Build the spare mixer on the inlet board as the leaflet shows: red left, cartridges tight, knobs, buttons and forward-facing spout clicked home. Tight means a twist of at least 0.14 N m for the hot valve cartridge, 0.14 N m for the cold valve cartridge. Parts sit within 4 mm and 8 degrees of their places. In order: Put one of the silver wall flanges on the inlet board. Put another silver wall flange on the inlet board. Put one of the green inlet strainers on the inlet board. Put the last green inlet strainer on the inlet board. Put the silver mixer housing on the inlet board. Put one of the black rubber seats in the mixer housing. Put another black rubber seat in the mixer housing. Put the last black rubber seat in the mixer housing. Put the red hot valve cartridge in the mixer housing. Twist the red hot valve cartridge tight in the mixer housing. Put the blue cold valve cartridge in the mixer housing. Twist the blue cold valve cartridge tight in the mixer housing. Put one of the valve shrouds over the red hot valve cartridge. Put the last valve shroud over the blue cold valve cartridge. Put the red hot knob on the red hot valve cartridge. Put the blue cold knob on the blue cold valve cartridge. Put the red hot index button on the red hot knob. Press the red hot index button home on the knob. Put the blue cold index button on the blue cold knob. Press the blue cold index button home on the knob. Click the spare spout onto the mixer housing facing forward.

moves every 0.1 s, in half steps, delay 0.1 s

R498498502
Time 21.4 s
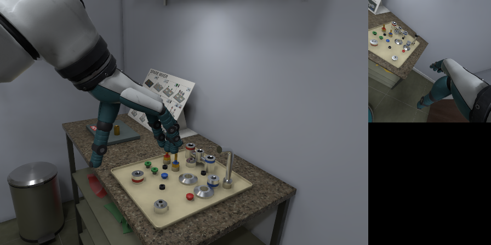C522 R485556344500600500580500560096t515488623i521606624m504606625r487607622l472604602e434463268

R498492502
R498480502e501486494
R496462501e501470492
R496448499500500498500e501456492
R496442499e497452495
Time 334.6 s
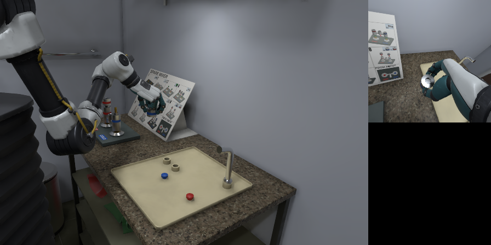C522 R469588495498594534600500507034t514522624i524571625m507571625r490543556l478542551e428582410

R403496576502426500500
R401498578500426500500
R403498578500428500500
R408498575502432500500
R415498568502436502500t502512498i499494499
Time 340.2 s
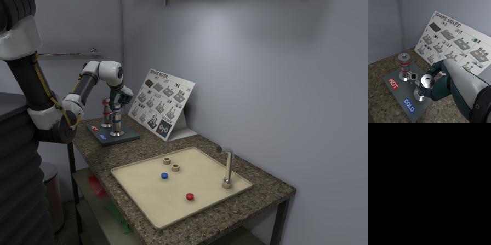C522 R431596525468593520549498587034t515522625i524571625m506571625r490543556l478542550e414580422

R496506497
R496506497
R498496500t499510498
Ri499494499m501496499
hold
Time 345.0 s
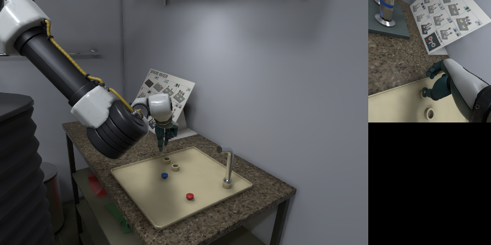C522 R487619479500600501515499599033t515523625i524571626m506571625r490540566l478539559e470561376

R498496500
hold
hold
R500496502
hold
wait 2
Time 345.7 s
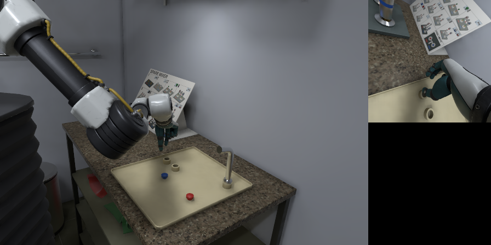C522 R487619479500600501515499599033t515523625i524571626m506571625r490540566l478539559e470561376

B500500495
B500500484
B500500468
B500500452
B500500440
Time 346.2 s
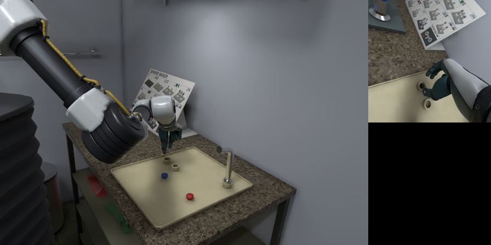C522 R492619472500600501521499598033t515523625i524571626m506571625r490540566l478539559e469561372

B500500432
B500500427
B500500428
B500500434
B500500442
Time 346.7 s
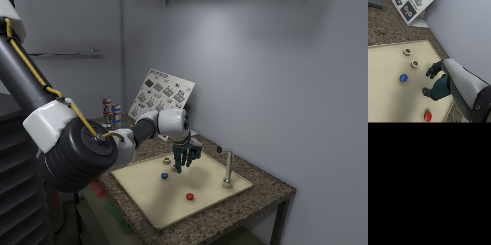C522 R508619438500600501545499589033t515523625i524571626m506571625r490540566l478539559e461561348

B500500453
B500500469
B500500486
hold
hold
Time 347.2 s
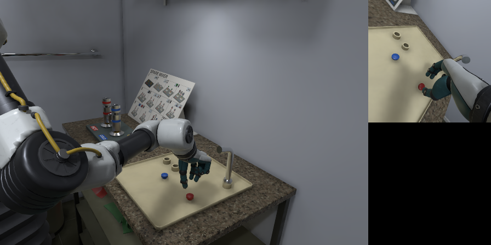C522 R512619420500600501555499583033t515523625i524571626m506571625r490540566l478539559e454561334

B500500500
hold
hold
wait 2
R499512496
R499526492
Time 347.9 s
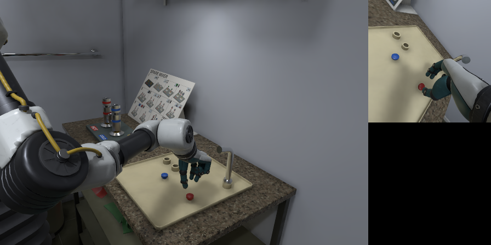C522 R512619420500600501555499583033t515523625i524571626m506571625r490540566l478539559e454561334

R499540492498500502500
R499542496
R498536500
R500522502
R500512502
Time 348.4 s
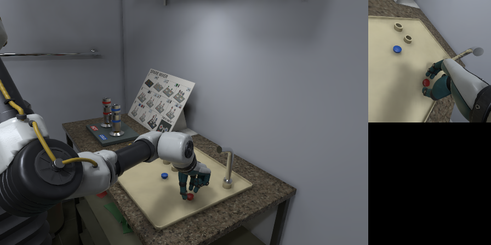C522 R512629418500600500555501583033t515523625i524571626m506571625r490540566l478539559e450565337

R500506500
hold
R498498502
Rt500506500i500494500m500495500
hold
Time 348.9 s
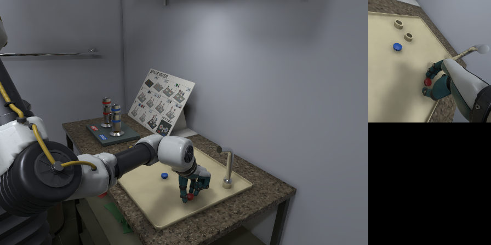C522 R513631418500600500555500583030t515524625i524569626m506569625r490540566l478539559e449567339

Rt500505500i500493500m500495500
Rt500505500i500494500m500495500
Rt500505500i500494500m500495500
Rt500500499i500493500m500499500
Rt500505499i499497499m500498499
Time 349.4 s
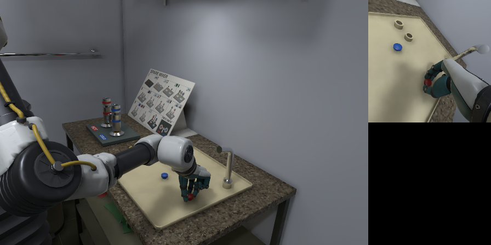C522 R513631418500600500555500583018t515529625i524561626m506564626r490540566l478539559e449567339

Rt501510497i499497498m500496498r500500498l501501498
Rm500497498r500500497
Rt501508498r500500497l501501497
Ri499496499r500500497
Rm500496499r500500497l500500498
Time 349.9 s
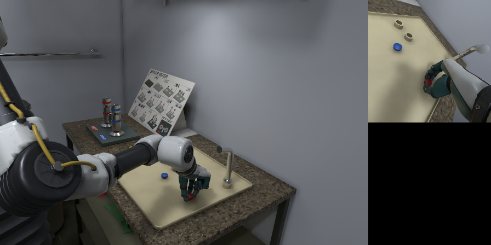C522 R513631418500600500555500583017t515531624i524561626m506564625r490540563l479540557e449567339

hold
Rr500500497l500500498
R498488502
R497478504
R495462517r500501499l500501498
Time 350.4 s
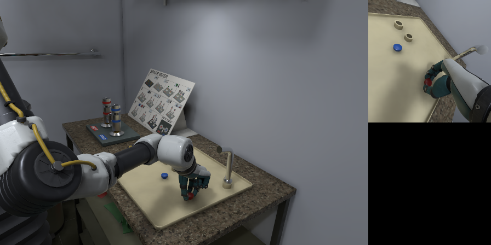C522 R512630419500600500555500583017t515530624i524561626m506564625r490540559l479540554e449566338

R490448533500502500500
R486426554
R483414564r499501499
R479404573500502500500
R479402575
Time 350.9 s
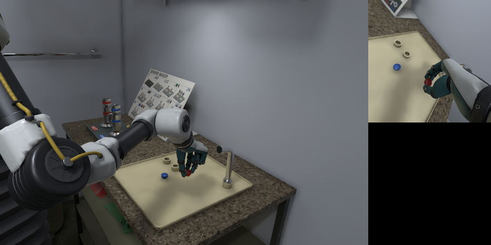C522 R510613430500600500556500583017t515530624i524561626m506564625r490541558l478541552e451567342

R477404583500502500500
R476410589t501508498i499495498m500495498r500501499
R474426599500502500500l500501499
R471440607498504500500
R468458614t501509498r500501499
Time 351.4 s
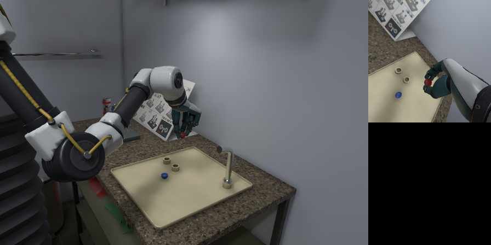C522 R503591455500600500558500581017t515530624i524561625m507563625r490542557l478542551e446575378

R467472620500502500500
R466486622500502500500
R467492616500504498500t501510497
R469494604
R475496587
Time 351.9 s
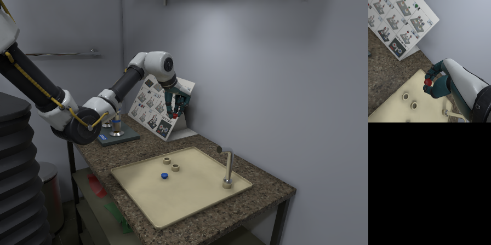C522 R496587484499600500560501580017t515531624i524561625m507563625r490543556l478542551e435572407

R481498564
R486498544500502500500
R492498523
hold
R496496499502500498500
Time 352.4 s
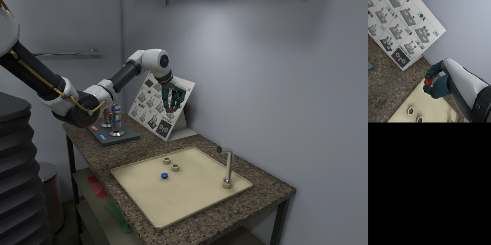C522 R493587497499600499561501579017t515531624i524561625m507563625r490543556l478542551e431565420

hold
hold
R498498500
hold
B500500503
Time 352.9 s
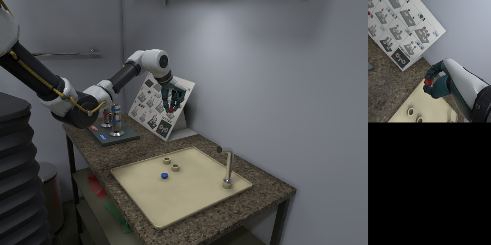C522 R493587497500600500561500579017t515531624i524561625m507563625r490543556l478542551e430565420

B500500512
B500500526
R496496499 B500500540
B500500552
B500500563
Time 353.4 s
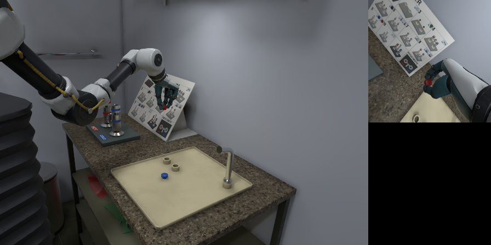C522 R481587510500600500552500585017t515531624i524561625m507563625r490543556l478542551e427565427

B500500571
B500500575
B500500577
B500500576
B500500573
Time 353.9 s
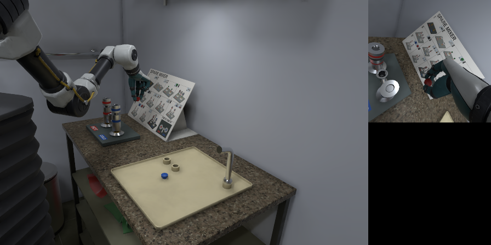C522 R449587534500600500530500595017t515531624i524561625m507563625r490543556l478542551e418565439

B500500566
B500500557
B500500547
B500500533
B500500519
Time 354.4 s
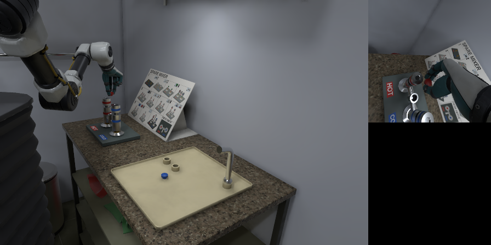C522 R417587548500600500509500600017t515531624i524561625m507563625r490543556l478542551e406565449

hold
hold
hold
hold
hold
hold
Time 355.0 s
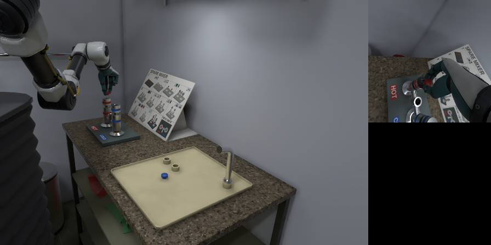C522 R414587549500600500507500600017t515531624i524561625m507563625r490543556l478542551e404565451

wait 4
Rt500510498m499495498
R496500499
R494502501
R491504503
R491504503
R494506501
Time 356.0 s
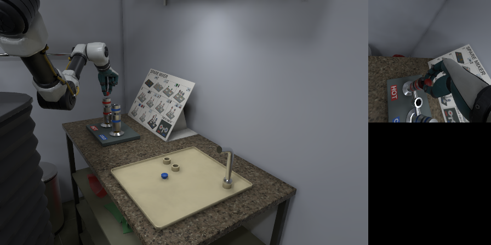C522 R413588550500600500507500600016t515531625i524561625m506563625r490543556l478542551e404565451

R496508499
R496508497
R496508497
R498508498
R498508498
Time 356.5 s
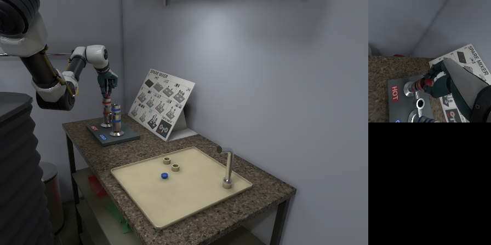C522 R413591550500600500507500600016t515531625i524561625m506563625r490543556l478542551e403566450

R498506498
R498504498
R498496498
hold
hold
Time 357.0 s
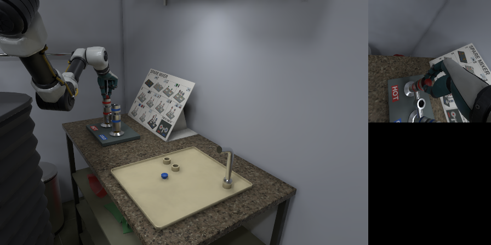C522 R413592550500600500507500600016t515531625i524561625m506563625r490543556l478542551e403566450

hold
hold
hold
Rt500505498i500498499m500497499
Rt500501500i500499500m500499500
Rt500498500i500502500m500502500
